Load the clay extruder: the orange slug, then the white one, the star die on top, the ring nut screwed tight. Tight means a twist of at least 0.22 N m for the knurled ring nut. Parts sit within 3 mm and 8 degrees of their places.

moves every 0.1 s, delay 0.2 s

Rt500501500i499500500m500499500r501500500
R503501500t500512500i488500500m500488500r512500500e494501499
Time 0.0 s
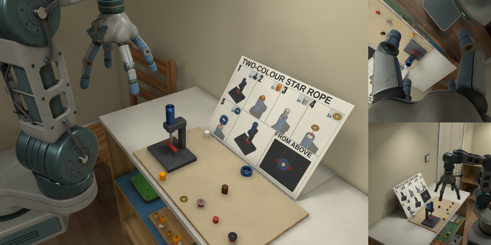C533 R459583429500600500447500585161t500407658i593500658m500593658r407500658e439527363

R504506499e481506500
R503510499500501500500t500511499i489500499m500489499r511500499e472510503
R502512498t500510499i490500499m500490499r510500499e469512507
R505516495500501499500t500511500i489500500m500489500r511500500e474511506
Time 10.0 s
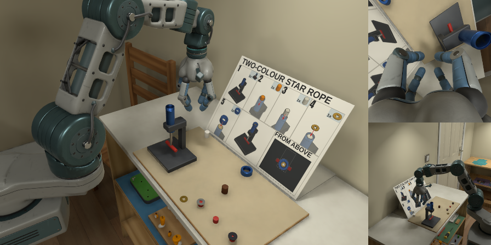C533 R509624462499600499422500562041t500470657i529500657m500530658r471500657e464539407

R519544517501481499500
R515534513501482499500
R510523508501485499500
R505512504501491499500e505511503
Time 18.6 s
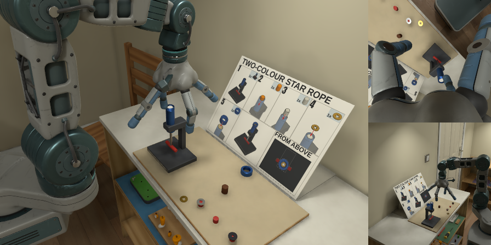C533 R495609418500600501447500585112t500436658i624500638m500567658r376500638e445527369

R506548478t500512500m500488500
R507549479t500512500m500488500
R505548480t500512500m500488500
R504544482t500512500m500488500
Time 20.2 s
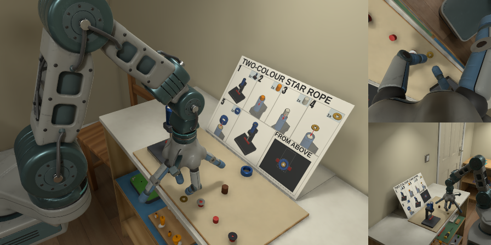C533 R500648396500600500447500585026t500477657i623500639m500523657r376500638e458531370

R500501500t500502500i501500500m500499500
R499506499t500506498i498500501m500492497r501500501
R499512499t500504500i501500499m500497500
R499518499t500507497i498500502m500489496r502500502
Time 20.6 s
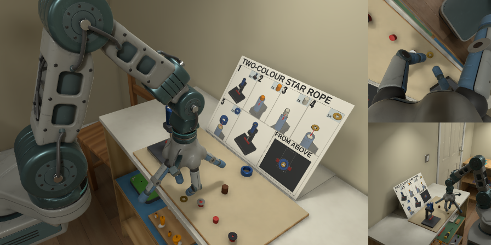C533 R501649396500600500447500585029t500476658i623500639m500524657r376500638e458531370

R499520500t500499501i501500499m500502501r500500499
R500516500m500502501r499500499
R500510500r499500499
hold
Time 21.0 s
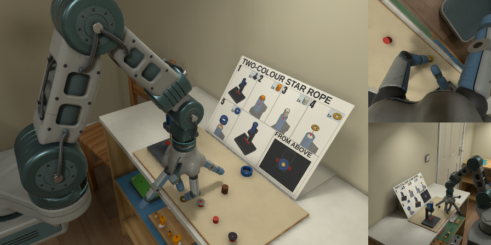C533 R500655396500600500447500585015t500482656i623500639m500516655r377500639e462533373

R500501500
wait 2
Rt500505500m500496501
hold
Rt500505500m500495500
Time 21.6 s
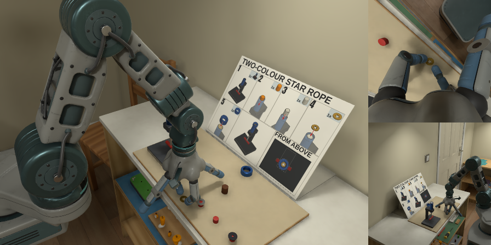C533 R500658396500600500447500585022t500479658i624500638m500520657r376500638e464534374

Rt500505500m500494500
Rt500505500m500494500
Rt500505500m500495500
Rt500506500m500494500
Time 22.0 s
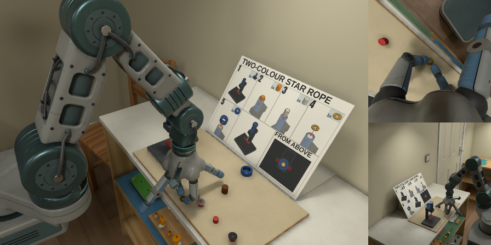C533 R500658396500600500447500585012t500485658i624500638m500515658r376500638e464534374

Rt500506500m500494500
Rt500502499m500498499
R499499500t500504496i498500502m500493495r504500503
R499495500i495500504r507500506
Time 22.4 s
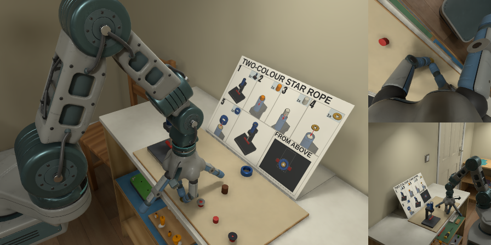C533 R500658396500600500447500585002t500490659i624500638m500511659r376500638e464534374

R499485502i494500506
R498473507500498500500i494500505r507500505
R497465514500496500500i493500505r507500505
R496460522500494500500i495500504r507500505
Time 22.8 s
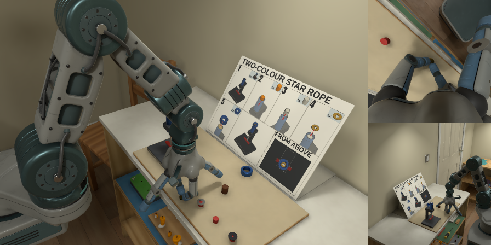C533 R500655396500600500447500585003t500489657i620500642m500511658r381500643e462533373

R495459528500492500500i495500504r505500504
R493459531500490501500i495500503r505500503
R493461531500489501500i499500501r504500503
R494461531500488501500
